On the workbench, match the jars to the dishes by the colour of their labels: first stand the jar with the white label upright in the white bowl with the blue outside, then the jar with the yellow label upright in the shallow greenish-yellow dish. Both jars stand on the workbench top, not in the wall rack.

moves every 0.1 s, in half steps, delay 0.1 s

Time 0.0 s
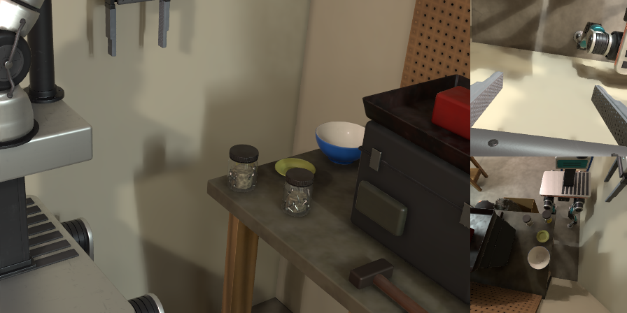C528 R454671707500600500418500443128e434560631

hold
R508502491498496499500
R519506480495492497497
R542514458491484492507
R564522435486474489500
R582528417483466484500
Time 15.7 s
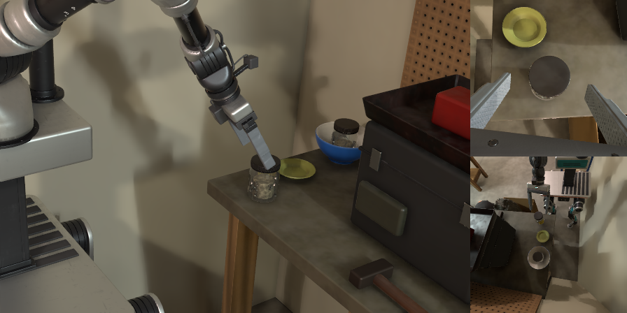C528 R529702638545587521542500409107e465578569

R538578516
R541582517
R538576516500500500477
R528558510
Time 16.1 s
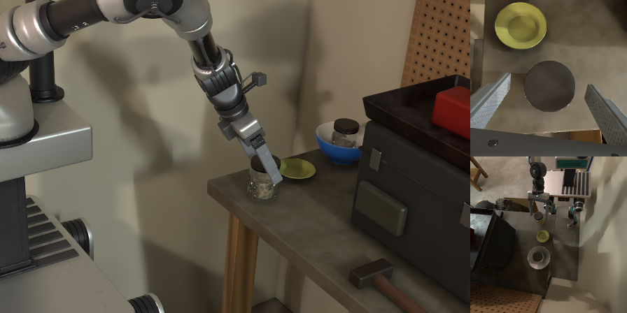C528 R535714640545587521542500409107e473588569

R519540509
R512522505
hold
hold
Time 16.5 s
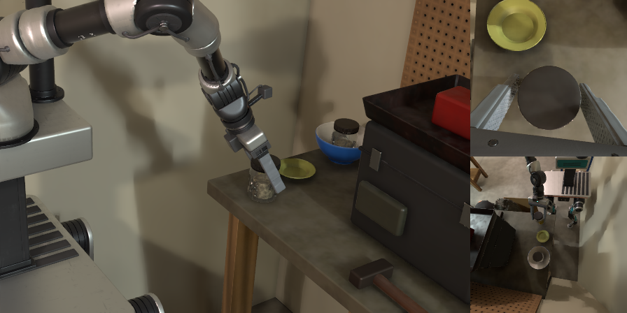C528 R538720641545587521542500409084e478596571

R500500500500500500460
R500500500500500500460
R500500500500500500460
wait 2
R500500500500500500460
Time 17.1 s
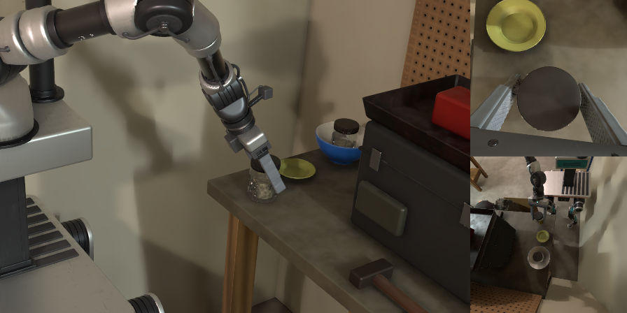C528 R538720641545587521542500409070e478597571

R500500500500500500490
R500500500500500500490
R500500500500500500490
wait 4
R500484500
R500464500
R504432505
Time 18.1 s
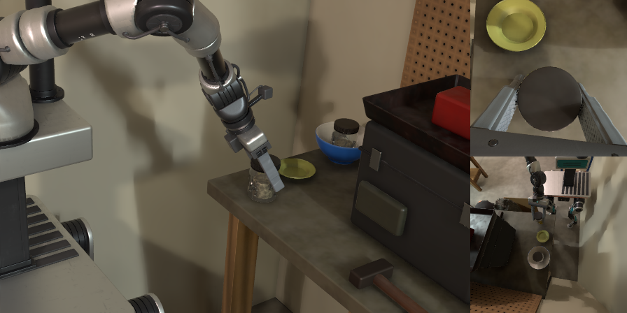C528 R538720641545587521542500409069e478596571

R507408508
R510408514
R508424514
R508454512
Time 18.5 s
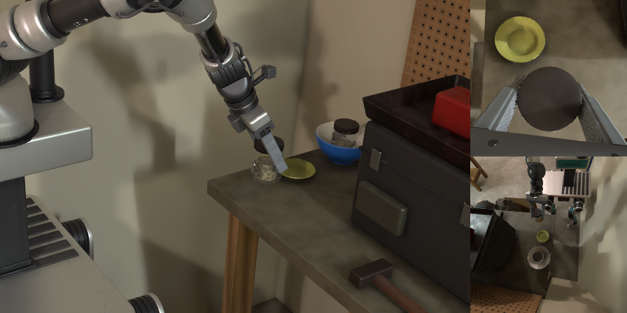C528 R539707643545587521542500409069e473587573

R504476507
hold
hold
hold
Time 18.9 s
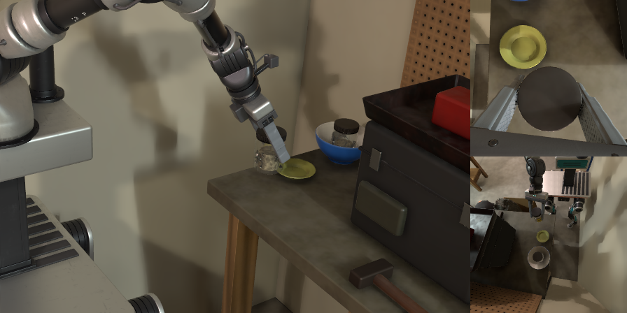C528 R540703644545587521542500409069e471583574

hold
R507502508
R516506518
R531512541
R547520561
R562524582
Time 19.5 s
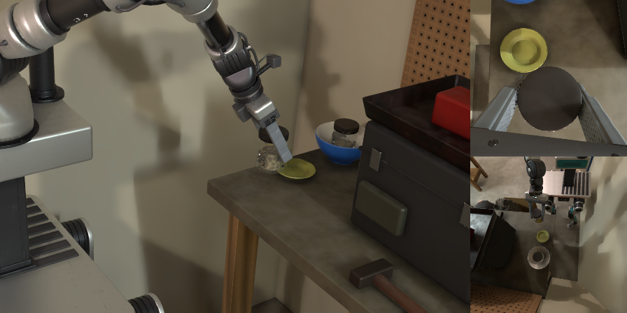C528 R542704646545587521542500409069e473585576

R569528592500498500500
R566526591
R560524582e536572558
R546518564
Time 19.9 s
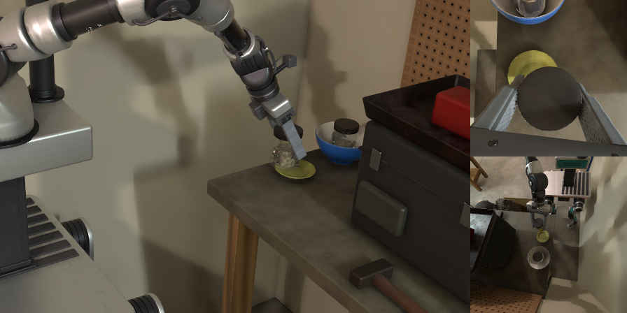C528 R552709660544587521543500409069e480595585

R532512545
R518504524
hold
R503498503
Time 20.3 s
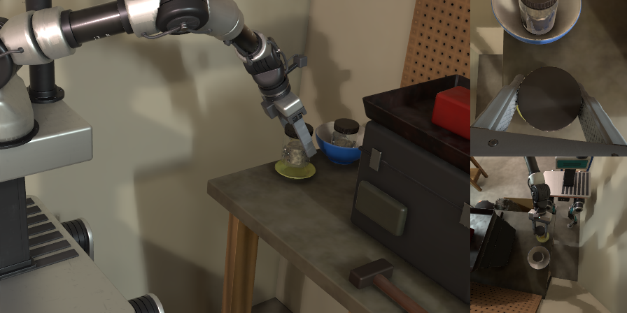C528 R558711668545587521543500410069e483603592

hold
hold
R501510502
R501520502
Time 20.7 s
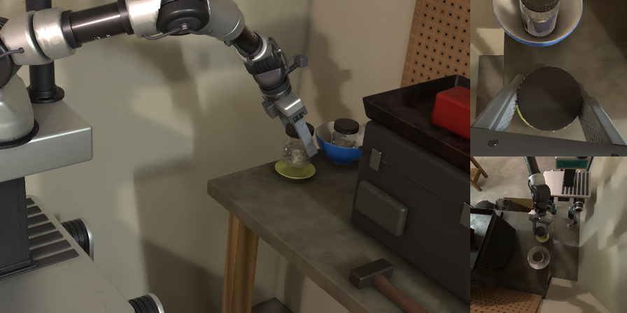C528 R558711669545587522543500410069e483604592

R501532504
R501536502
R501530502
R501522502
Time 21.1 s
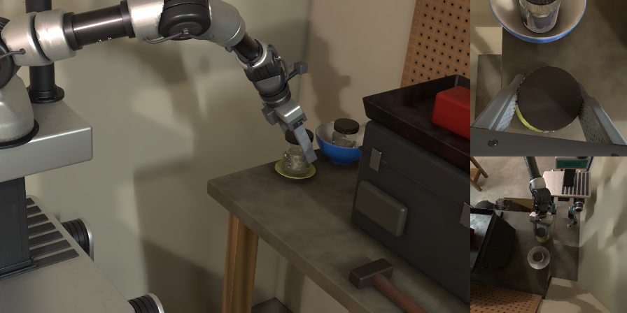C528 R559717669545587521543500410069e484606593

R500512500498500499500
hold
hold
hold
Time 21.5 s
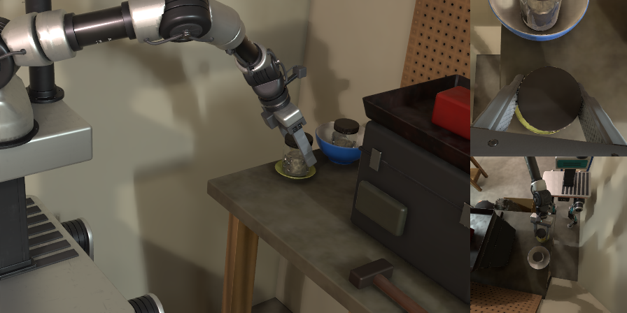C528 R559718670545587521543499410069e485608595

hold
R500498500
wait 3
R500500500500500500517
hold
hold
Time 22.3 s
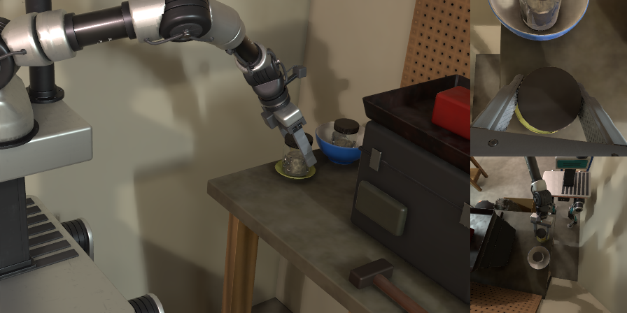C528 R559718669545587521543499410081e485608595

hold
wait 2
R495490497
R488476493
R476448488
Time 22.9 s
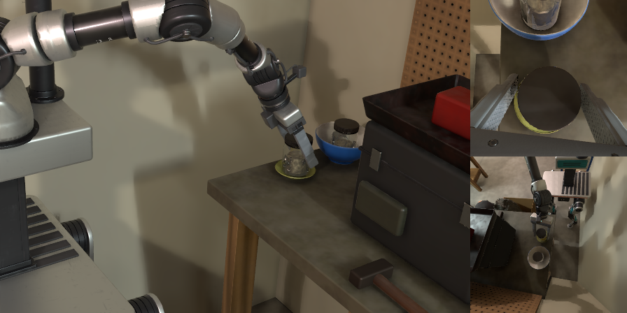C528 R558718669545587521543499410086e485607595

R466422483
R456402479501500502500
R452394479
R454400478e458422456
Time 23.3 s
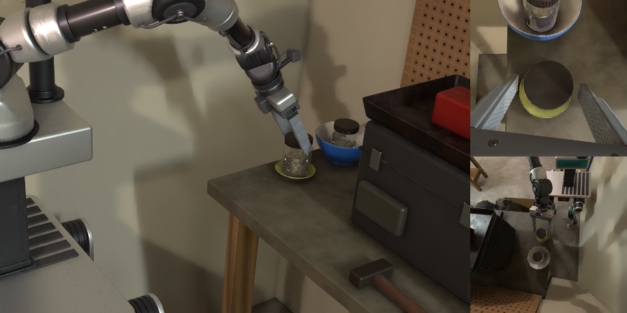C528 R553706667545587521543499410086e481598591

R459412483
R469434486501498502500
R479454492
R488476493
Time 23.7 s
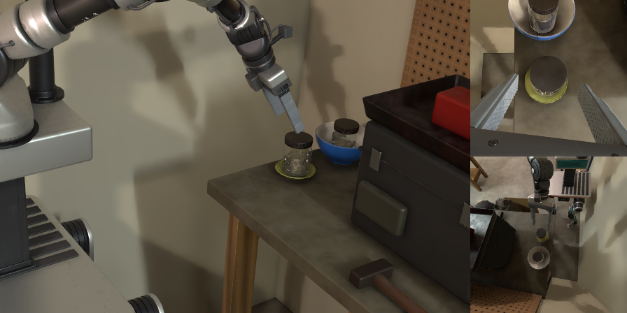C528 R547692664545587521543500410086e475586586

hold
hold
hold
hold
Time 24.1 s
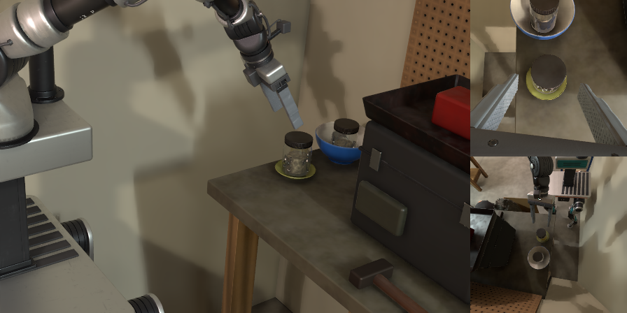C528 R546690663544587522544500410086e473584584

hold
hold
hold
hold
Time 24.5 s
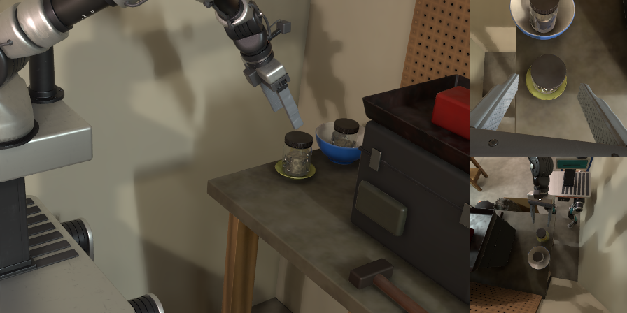C528 R546690663544587522543500410086e473584584

hold
hold
hold
hold
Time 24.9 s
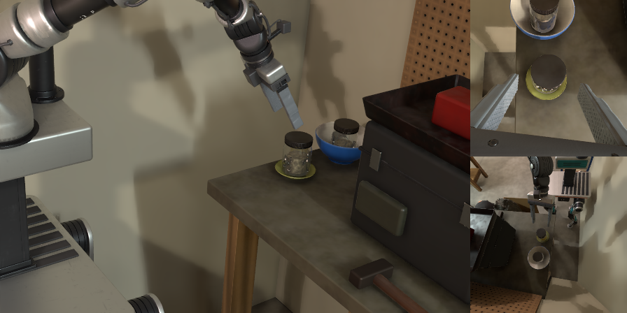C528 R546690663544587522543500410086e473584584

done
